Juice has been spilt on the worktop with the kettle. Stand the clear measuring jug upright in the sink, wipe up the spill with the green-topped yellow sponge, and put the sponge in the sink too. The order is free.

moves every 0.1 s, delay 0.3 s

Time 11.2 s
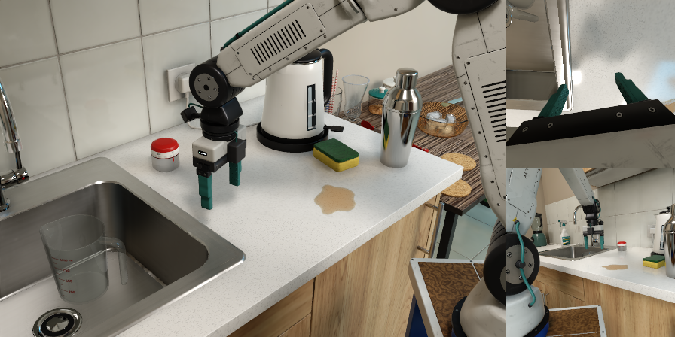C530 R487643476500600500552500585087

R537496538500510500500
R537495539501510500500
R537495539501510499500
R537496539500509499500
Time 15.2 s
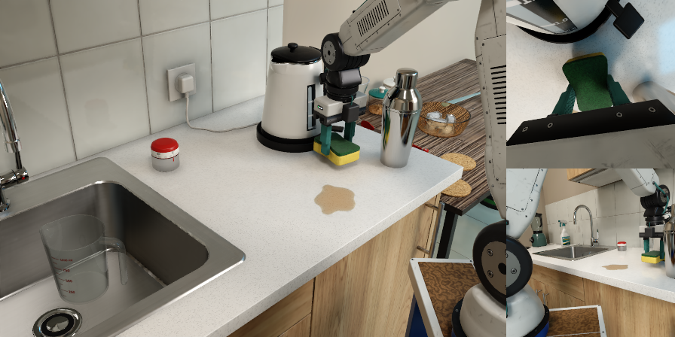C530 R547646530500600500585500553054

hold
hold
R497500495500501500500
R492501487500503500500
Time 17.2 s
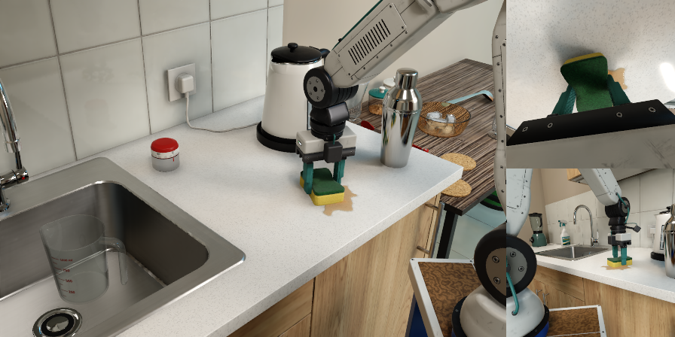C530 R538654497500600500596500529054

R523501484
R513501473
R497501473
R483501478
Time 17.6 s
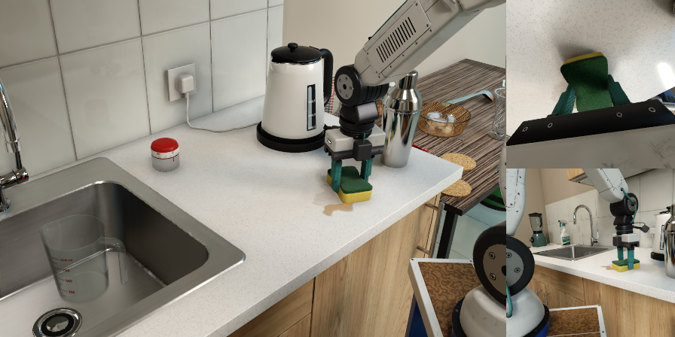C530 R552654498499600500596500529054

R472502483
R465501486
R462501488
R463500488
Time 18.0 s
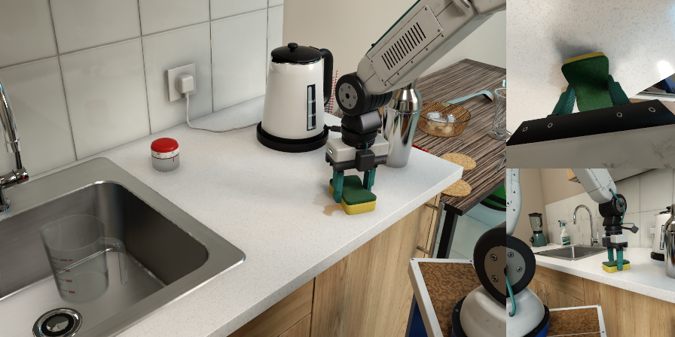C530 R550654489500600501596500529054

R469493490
R473484491
R472475489
R469470487
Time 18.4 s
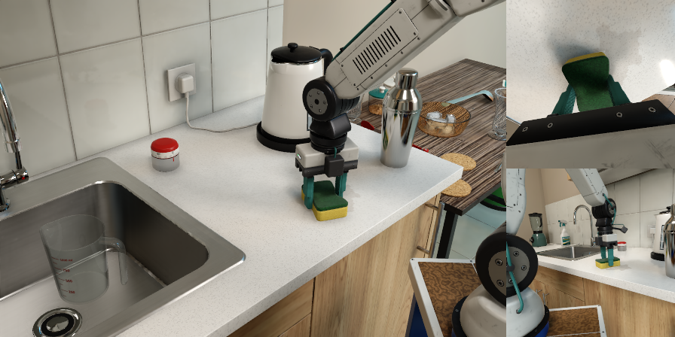C530 R535654483501600501596499529054

R466474485
R465482484
R473489486
R483494491
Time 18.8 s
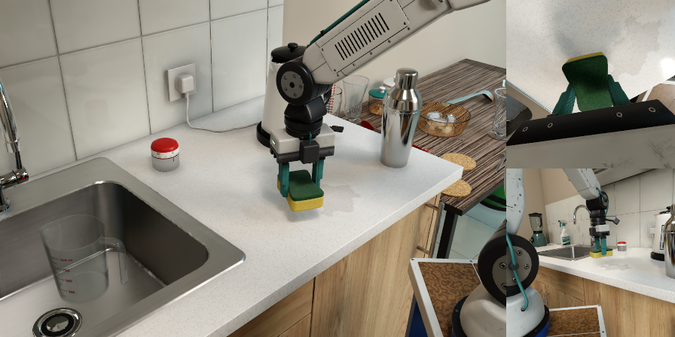C530 R520642478501600501596499529054

R492497496
hold
hold
hold
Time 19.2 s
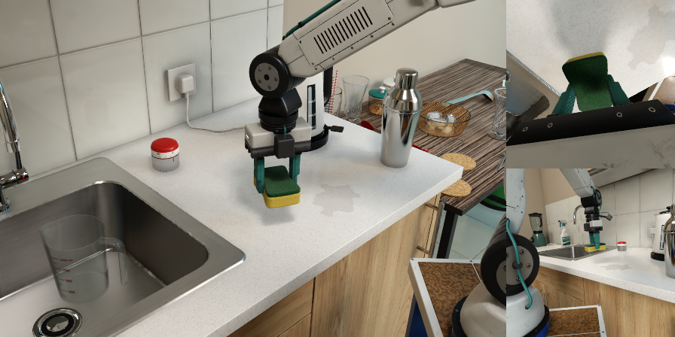C530 R511638473501600501596499529054

R495500497
R488501494
R477502488500502500500
R468503482500504500500
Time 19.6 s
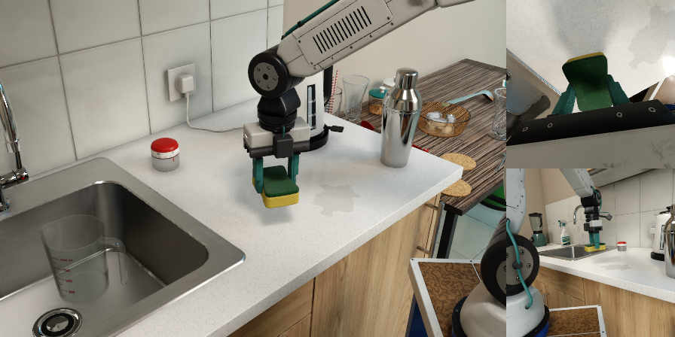C530 R510638472500600500596500529054

R461503478500506500500
R457503476499507501500
R454503476499507501500
R454503476500508500500
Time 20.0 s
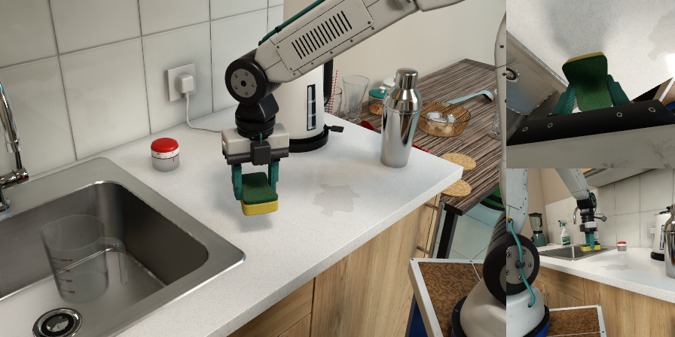C530 R498639466501600501597499525054

R454505475500509500500
R455506476500509501500
R455510478500509501500
R456514479499509501500
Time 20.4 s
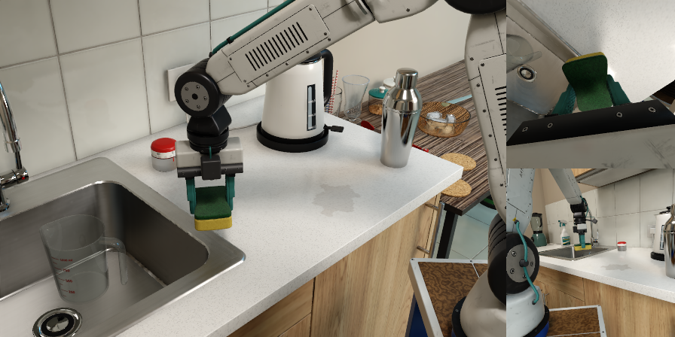C530 R478640456501600500599499513054

R461523484499508501500
R468532489500508501500
R478542495500509500500
R486548499500508500500
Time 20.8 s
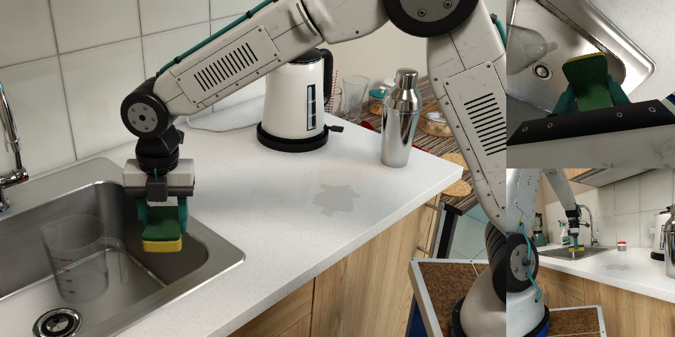C530 R459646446500600500600500500054

R493550502500508501500
R496551501500507501500
R498551501500506501500
R499549501500505500500
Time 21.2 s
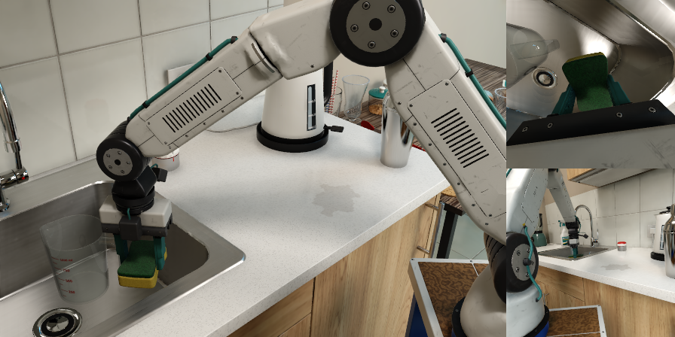C530 R450665444501600500599499487054

R500541501500504500500
R500533500
R500523500
R500515500
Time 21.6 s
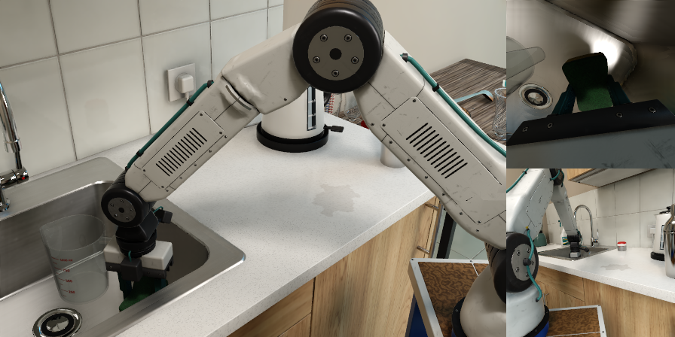C530 R449687445501600500598499478054

R500507500
hold
hold
R500500500500500500528
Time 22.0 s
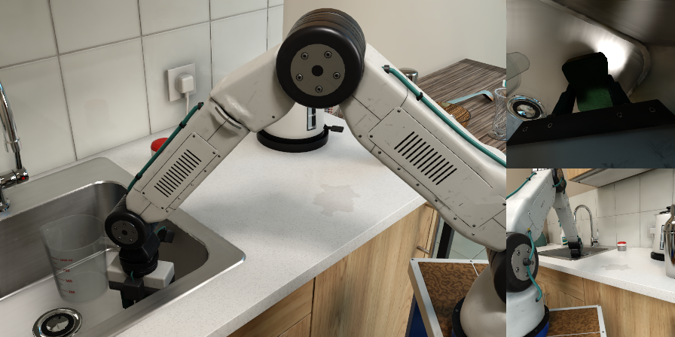C530 R449696445500600500597500477054

hold
hold
hold
hold
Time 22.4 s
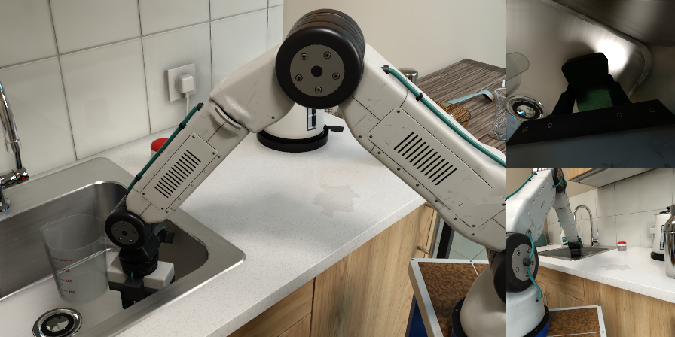C530 R449696445500600500597500477054

hold
R500499500
R500494500
R500486500
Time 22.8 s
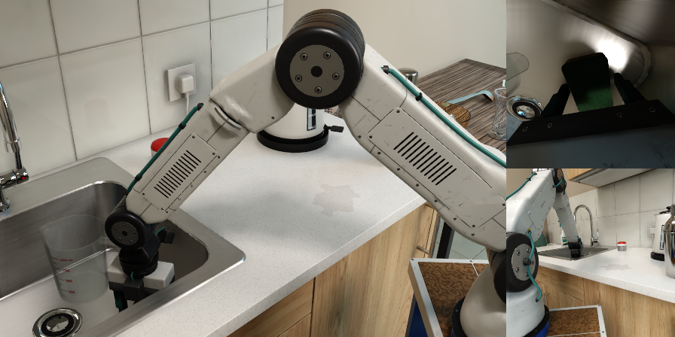C530 R449696445500600500597500477082

R501473500
R501463500
R503454499
R505450499
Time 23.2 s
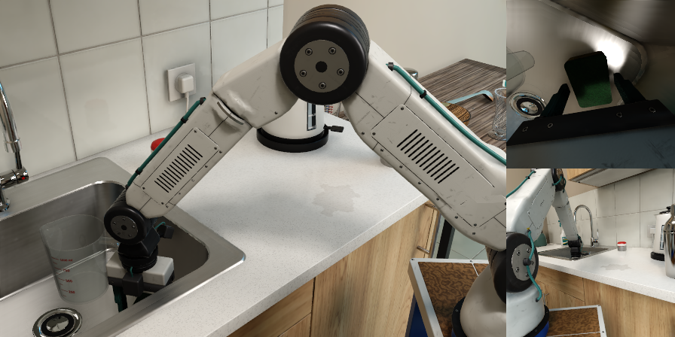C530 R449692445500600500597500477082

R509448498
R512450497
R514450497
R515451497
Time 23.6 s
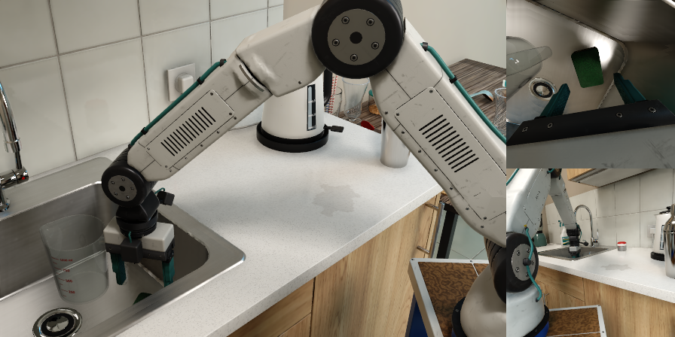C530 R450671445500600500597500477082

R516455497
R515461496
R511472497
R506483499
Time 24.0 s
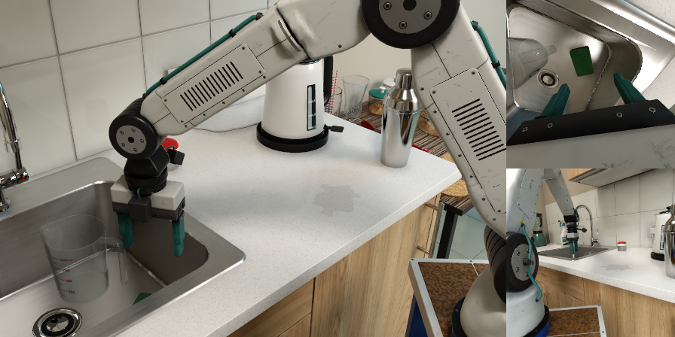C530 R457649443500600500597500477082

R503493500
hold
hold
hold
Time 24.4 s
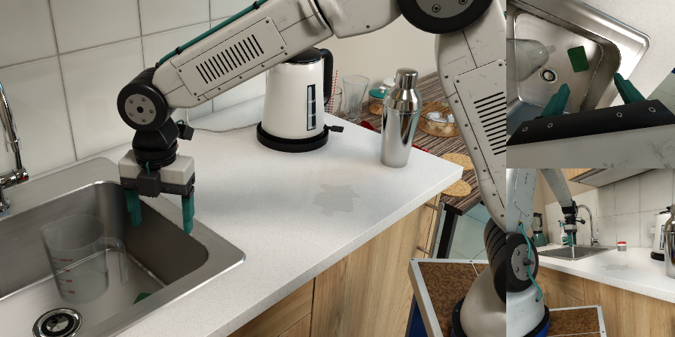C530 R461639442500600500597500477082

hold
hold
hold
hold
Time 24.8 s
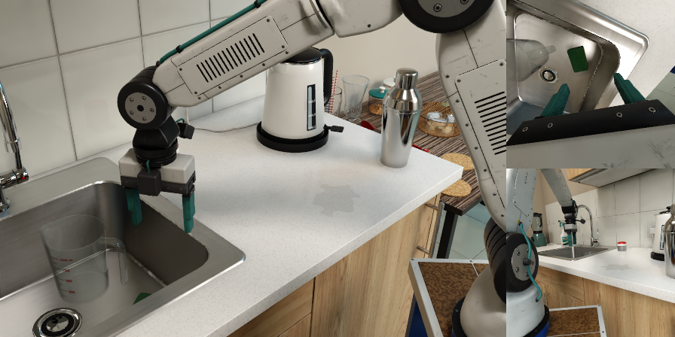C530 R461638442500600500597500477082

hold
hold
hold
hold
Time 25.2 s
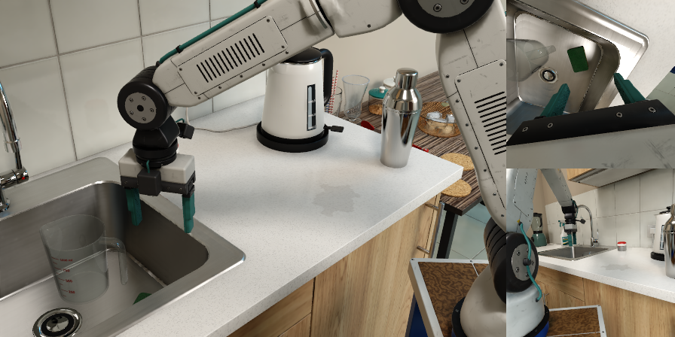C530 R461638442500600500597500477082

hold
hold
hold
hold
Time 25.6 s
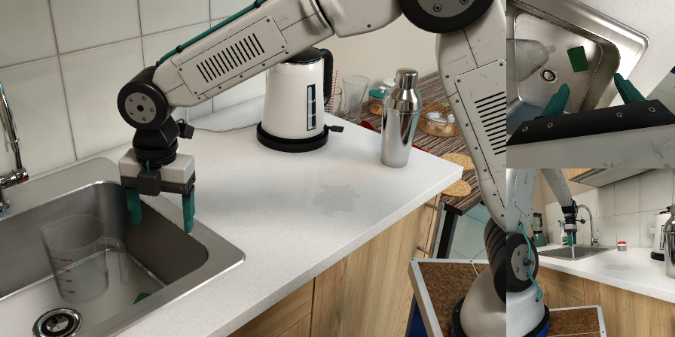C530 R461638442500600500597500477082

hold
hold
hold
hold
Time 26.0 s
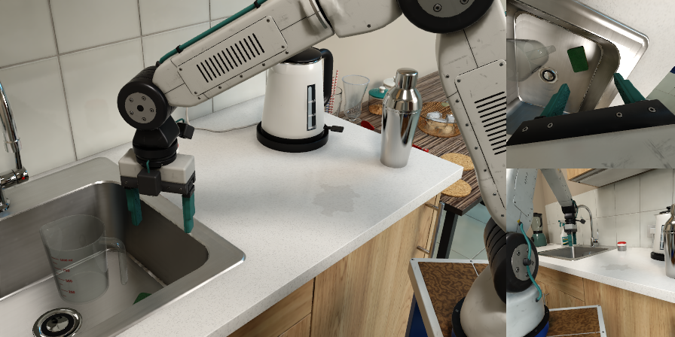C530 R461638442500600500597500477082

done
